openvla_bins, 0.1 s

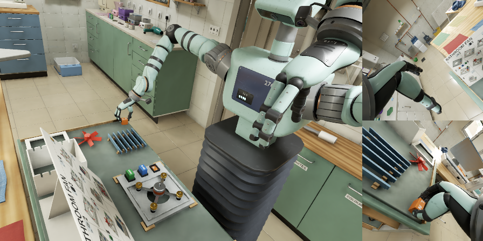R -280 -6 1167, -13 85 51, -90 12 -43, 24, tips 13 20 104, 18 57 105, 3 57 105. L 129 6 310, -14 85 50, 75 -24 62, 81, tips 13 10 103, 18 -89 104, 3 -90 105. Base. Camera 1512, 14 -85 -51

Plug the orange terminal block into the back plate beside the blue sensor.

129 122 124 128 123 126 30 128 128 128 128 128 128 128 128 128 128 128 128 128 128 128 255 128 128 128 128 128 128 128 128 128 128 128 128
